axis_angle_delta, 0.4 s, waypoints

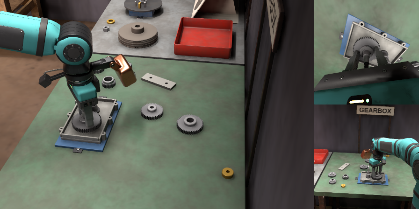R 568 -175 888, 0 0 -100, 0 100 0, 44. Camera 379 -986 1563, 35 70 -62, 89 -46 -1

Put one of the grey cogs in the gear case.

position: 0.0 0.0 0.9; gripper: 5.4
